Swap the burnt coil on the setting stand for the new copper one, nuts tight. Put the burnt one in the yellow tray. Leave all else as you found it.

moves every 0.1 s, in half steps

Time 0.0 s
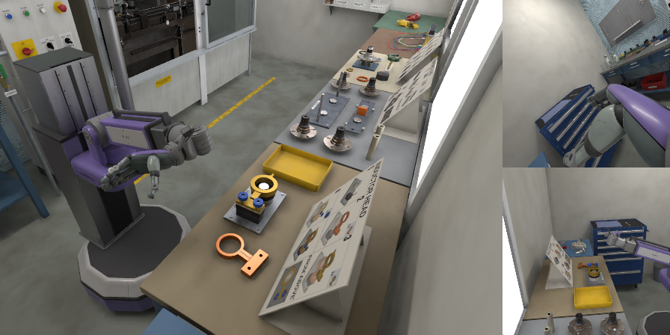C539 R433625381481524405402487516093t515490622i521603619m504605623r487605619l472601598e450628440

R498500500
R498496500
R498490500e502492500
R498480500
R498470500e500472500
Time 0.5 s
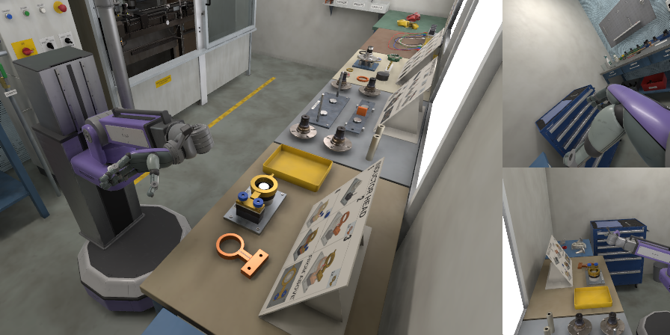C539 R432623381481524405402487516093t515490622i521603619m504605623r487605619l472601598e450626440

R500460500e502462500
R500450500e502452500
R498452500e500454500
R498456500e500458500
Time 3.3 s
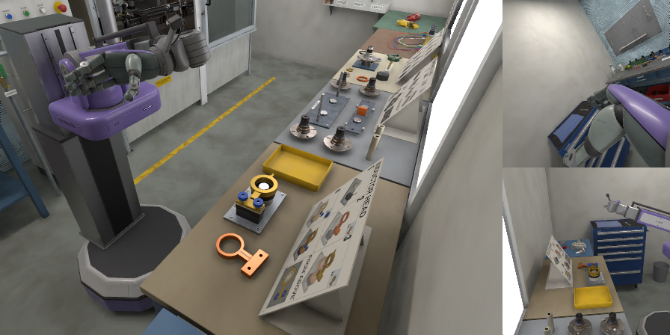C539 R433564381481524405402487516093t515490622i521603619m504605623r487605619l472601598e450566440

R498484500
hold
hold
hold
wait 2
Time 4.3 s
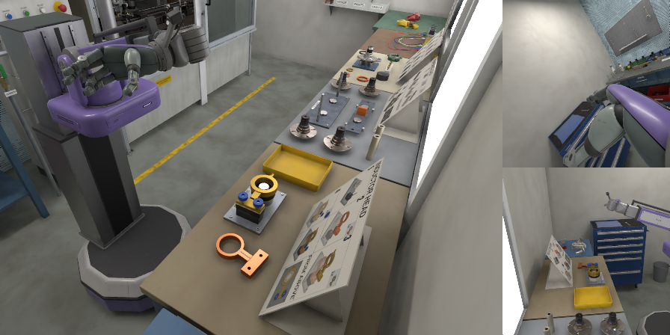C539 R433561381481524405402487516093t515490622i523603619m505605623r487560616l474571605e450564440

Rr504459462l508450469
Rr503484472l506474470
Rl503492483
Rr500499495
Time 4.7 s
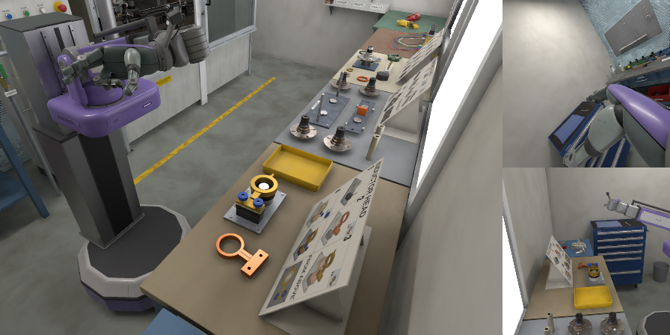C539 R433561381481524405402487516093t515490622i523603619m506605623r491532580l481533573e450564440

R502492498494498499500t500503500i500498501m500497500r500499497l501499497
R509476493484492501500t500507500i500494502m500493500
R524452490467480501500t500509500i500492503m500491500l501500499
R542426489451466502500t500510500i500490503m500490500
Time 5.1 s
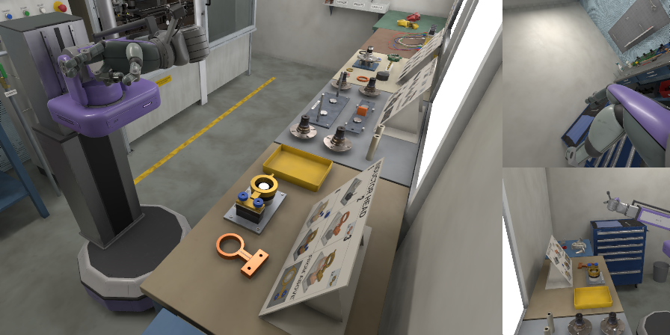C539 R436554379489510401401488509083t515498622i523596621m506597623r491531578l481532571e450564441

R561408496439456504500t500511500i500490502m500489500
R580400507434446505500t500511500i500490501m500489500
R594404522438438508500t500510500i500490501m500489500
R604414534441434510500t500507500i500490500m500489500
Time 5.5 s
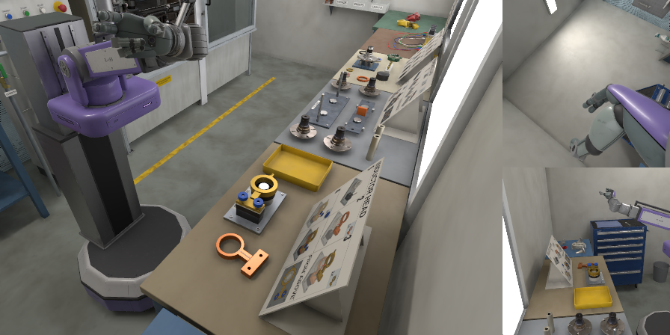C539 R454534382526470408404483479057t515511622i523583623m506583623r491531578l482532571e449565446

R612430543449432514500t500506500i500490500m500493500
R619446551459432515500t500505500i500497500m500495500
R625462555468430519500t500506500i500498500m500496500
R628482558476432524500t500499500i500496500
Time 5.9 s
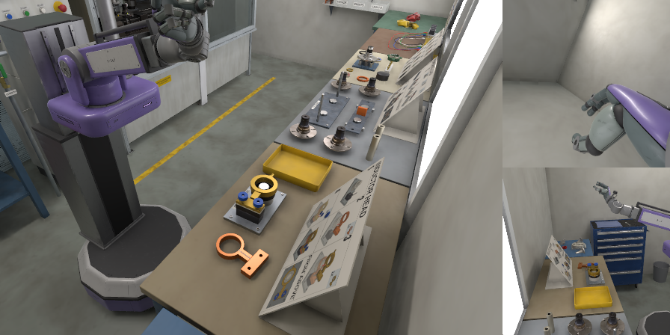C539 R479524393565454439424464446043t515518622i523577623m506575623r491531578l482532571e448567449

R628502560483432528500t501515496i499487498m500489497r500499497l501500498
R625522564492434533500t500498500i500499500m501500500r500500499l501500500
R619542563502436535500t500500501
R609564561514438535500t499496501m500505501r500500501
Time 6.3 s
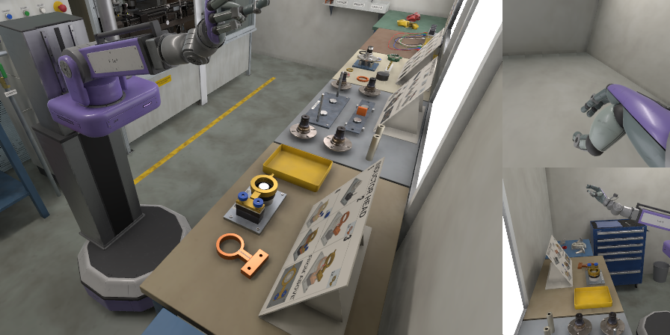C539 R503528404589466471457450425038t515520622i523573623m507573623r491531577l482532570e450569451

R600582555529438531500
R592598556544438530500t500501500
R576596553548444526500
R551580547541458521500
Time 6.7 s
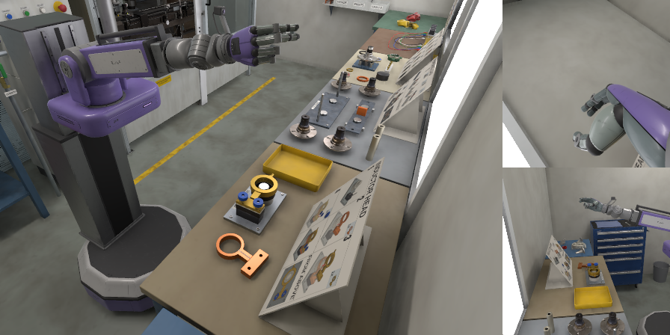C539 R523548418599488507503471404039t515521622i523575623m506575623r491531578l482532570e452572453

R532566536535468520500
R523560530533476520500
R525566531533476522500
R536590537537474531500
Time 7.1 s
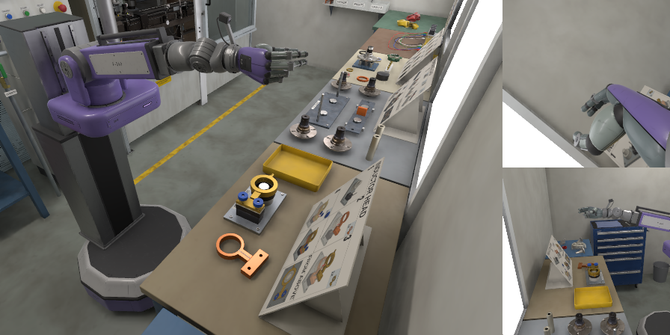C539 R529562425597498523523495403039t515521622i523575623m506575623r491531578l482532570e453574454

R544618542541472545500
R536636537539480555500
R524646526536486563500
R508650515533496566500
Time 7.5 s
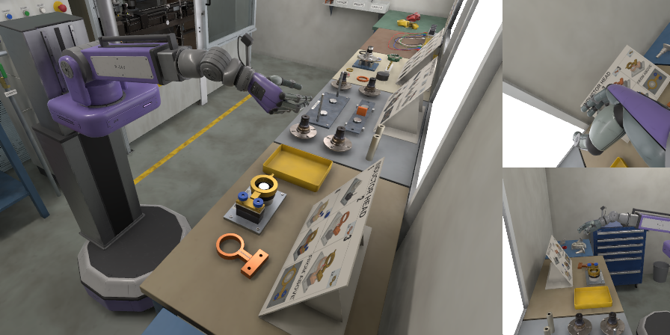C539 R536590433590524538530531410039t515521622i523575623m506575623r491531578l482532570e459577452

R495650505533504570500
R479648494530514574500
R466646486527522578500
R451642478525532581500
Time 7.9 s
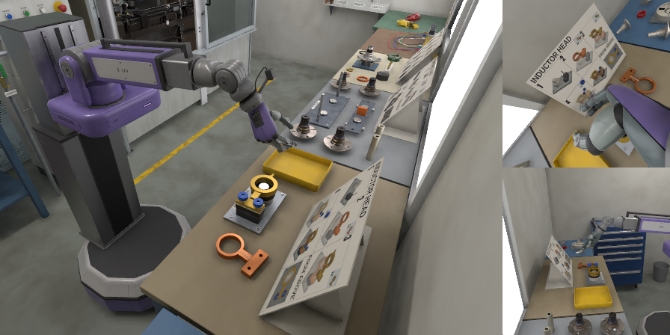C539 R532618432576553538504555417039t515521622i523575623m506575623r491531578l482532570e468582450

R440632470521540583500
R427618461514552587500
R420602456505560590500
R420576456496564586500
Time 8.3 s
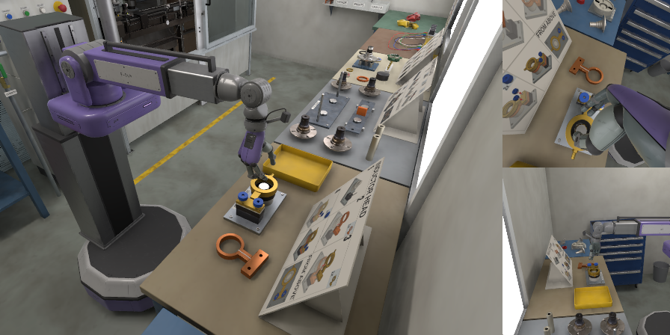C539 R515646423542588522439545435039t515521622i523575623m506575623r491531578l482532570e484589445

R430550460489560577500
R444526468485552564500
R459514477483542550500
R472504485486528536500
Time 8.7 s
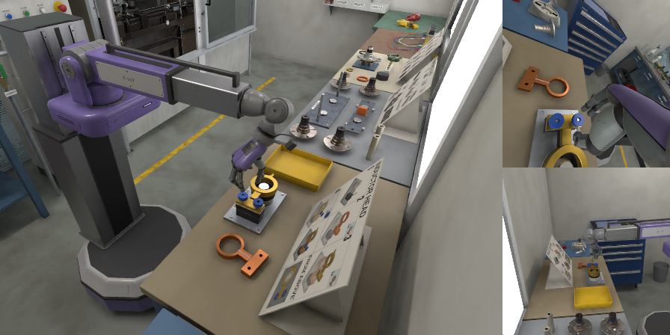C539 R503651417508600503409509458039t515521622i523575623m506575623r491531578l482532570e499598441

R482500489490518525500
R491498494494510511500
R496498497497504504500
hold
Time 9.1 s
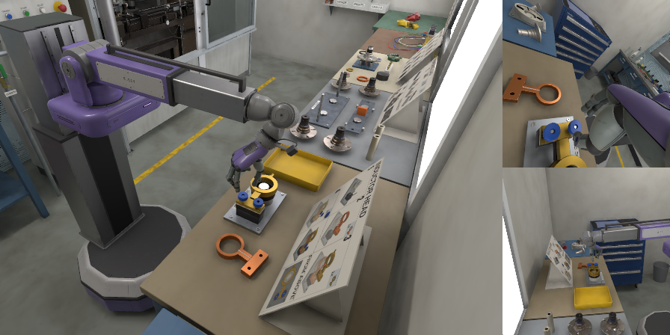C539 R502651416500600500407500464039t515521622i523575623m506575623r491531578l482532570e503601440

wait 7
R496496499
hold
hold
hold
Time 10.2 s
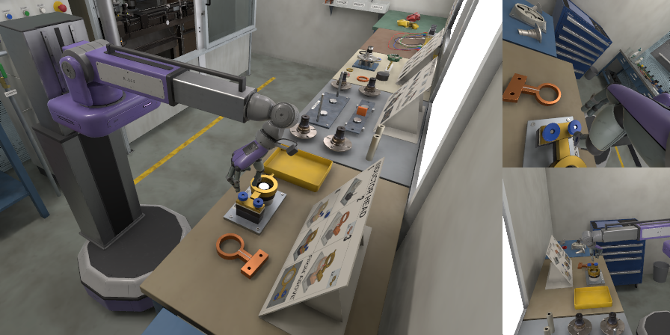C539 R501651416500600500407500464039t515521622i523575623m506575623r491531578l482532570e503600440

R493514503500506500500
R489532504500512500500
R489542506500516500500
R491540505502516500500
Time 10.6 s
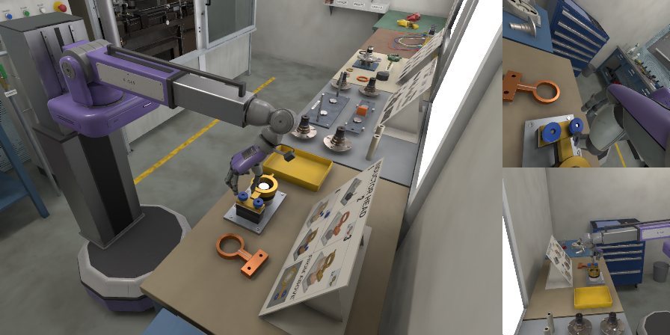C539 R500656416500600499405500470039t515521622i523575623m506575623r491531578l482532570e503605439

R493532503502516500500
R496526499500514500500
R496514499
R498504500
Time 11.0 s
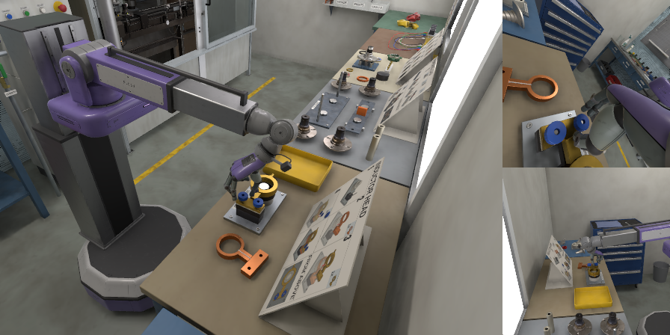C539 R500662417500600500402500479039t515521622i523575623m506575623r491531578l482532570e504610438

hold
R498498500
hold
Rt500504500i500495500m500497500
Rt500507500i500492500m500493500
Rt500510500i500489500m500491500
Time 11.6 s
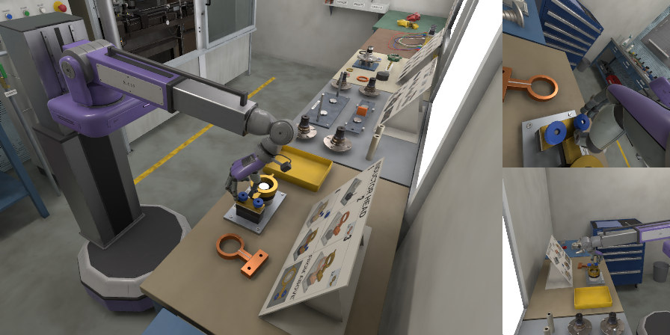C539 R500662417500600500402500479028t515525622i523569623m506570623r491531578l482532570e504610437

Rt500510500i500493500m500490500
Rt500499499i500494499m500495500
Rt500503499i500497500m500500499
Rt501512496i499493499m500497498r500500498l501500499
Rt502520494i499491498m500493497r500499496l501499496
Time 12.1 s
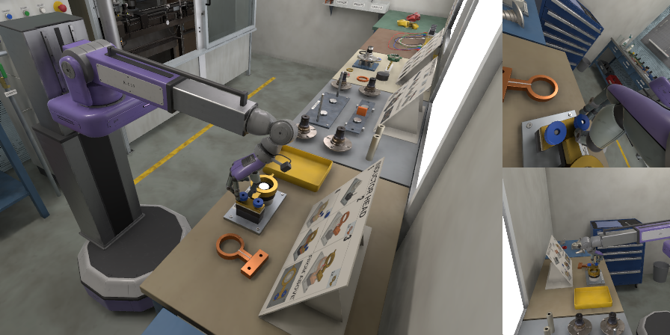C539 R500662417500600500402500479022t515527622i524565623m506565622r492531578l482532570e504610437

R498498500500488500500t501518494r500499496l502499496
R498498500500464500500t501517495r500499496l502499496
R496498499500430498500t501516495i498491498r500499496l502500496
R496498499500398498500r500499496l501499496
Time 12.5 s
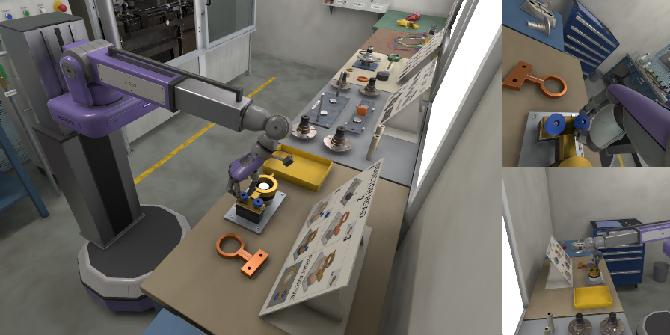C539 R500662417500600501414501449022t515528622i524565623m506565622r492530573l484531564e500610443

R498498502500378500500t502517495i498490498r500499496l501499496
R498498500498370500500t502520493m500492497r500499496l501499496
R498498500498370498500t502521492i499488497m500491497r500499496
R496498501498368498500t502522492r500499496
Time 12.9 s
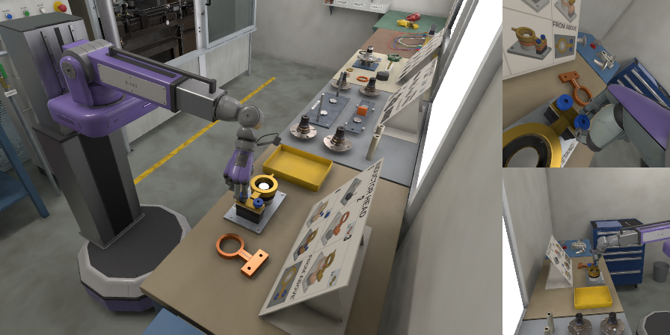C539 R500662417500600501484501401021t515528622i524564623m507565622r492528569l484530559e481609454

R496498501498370498500i498488497r500499496l500501499
R498500502500372498500m499490496r500500496
R498500500500376498500
R496498499501382496500i498487497l500501499
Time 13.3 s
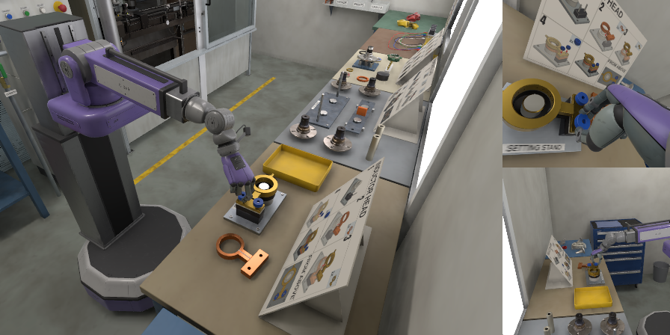C539 R500662417498600500565501424021t515529622i524565623m506565622r492528566l483530557e460609450

R496498499501384496500
R496500499501384496500
R498500500502382498500r500501498
R498500500502376498500
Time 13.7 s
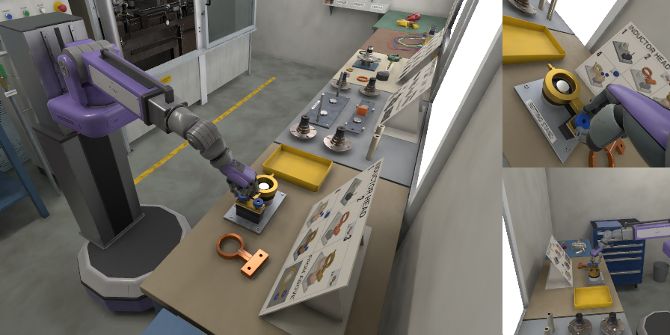C539 R500662417499600499600501493021t515529622i524565623m506565622r492529565l483531556e453609434

R498500500502372498500
R498500500502368498500
R498500500504368501500
R498500500504368501500
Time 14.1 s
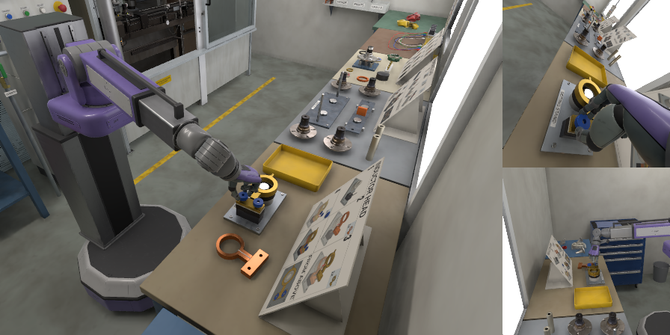C539 R500662417500600498568501573020t515529622i524564623m506565622r492529564l483531556e463609414

R500500500504368503500
R500500500502368502500
R500500500502374502500
R500500500504416503500
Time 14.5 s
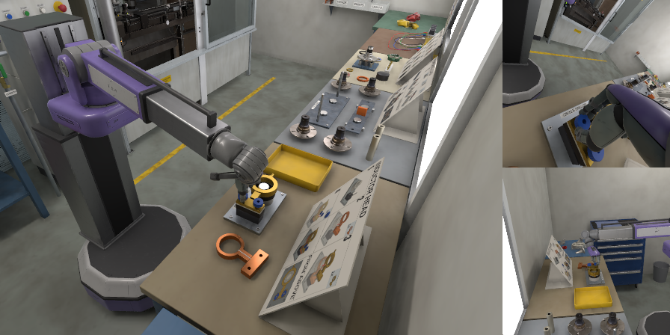C539 R500662417501600499489501599020t516529622i524564623m506565622r492529564l483531556e484609406

R500500500504462503500
hold
hold
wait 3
R498500502500502500500t501512496i499493498m500494498
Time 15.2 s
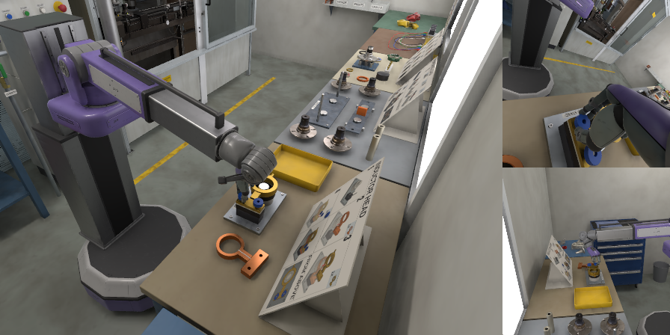C539 R500662417501600500481500598020t516529622i524564623m506565622r492529564l483531556e489610406

R498500502500504500500t500501500i500499500m500499500r500500499
R498500502500506500500t500499500i500501500m500501500r500501500
R498500500500510502500r499500500
R498500500500526502500i500501500m500501500r500500499
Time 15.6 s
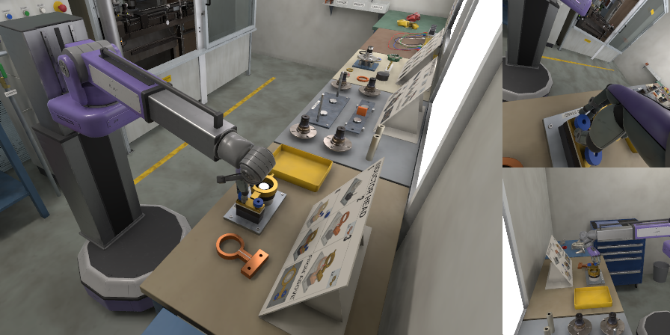C539 R500662417500600500485500599024t515526622i524565623m506566622r492529565l483531556e488610406

R500500500500546500500t500499500i500501500m500501500r500500499
R498498500500580498500t500496500i500505500m500505500
R498498500500610498500t500493500i499511499m500508500r500500505l500500506
R496498499500626498500t500496500i499510498m500506500r500499506l500499507
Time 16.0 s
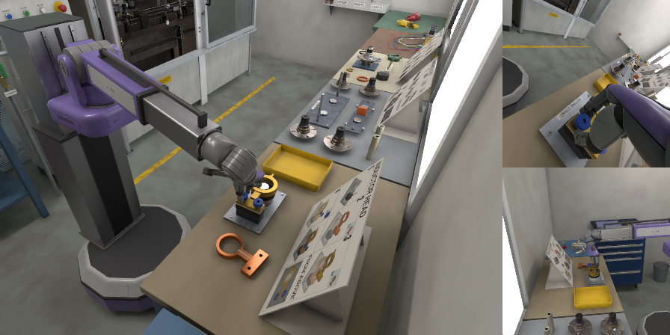C539 R500662417500600499533501594033t515523622i524571624m506572623r492529566l483531558e476610406

R496498499500632498500i499504499m500502500r499501509l499500506
R498498502500632498500i500499500l500500506
R498498502500632498500r499502505l500502507
R496498501500630498500r500502504l500502506
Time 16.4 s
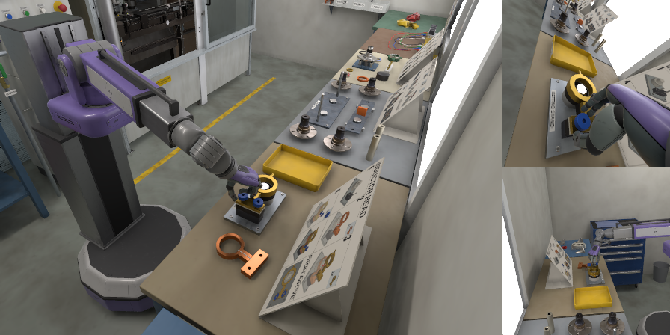C539 R500662416499600501595501533038t515521622i524574623m506574623r491530575l483531566e457610421

R496498501498630498500i500499500l500501502
R498498502496624497500l500501502
R500496502496618499500l500500502
R502496502498616500500
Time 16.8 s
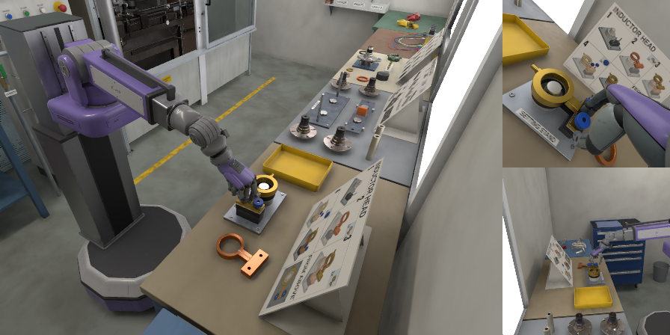C539 R499663417499600502587502451037t515521622i524574623m506574623r492532578l482532570e454609441

R502498502498614500500
R500498500496618499500
R500498498496624501500
R500498498498630502500
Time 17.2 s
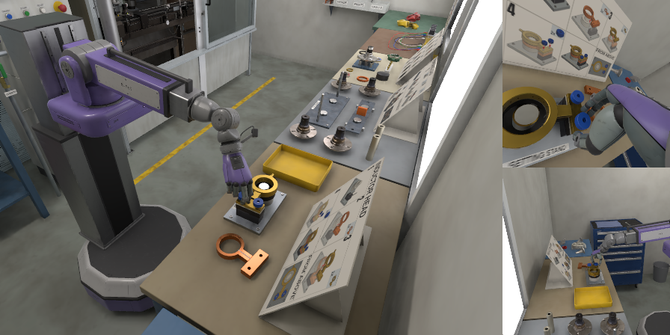C539 R500663417501600502525502403037t515521622i524574623m506574623r492532578l482532570e466609453

R500498498498630502500
R500498498497632504500
R500498500499634504500
R498498500501632504500
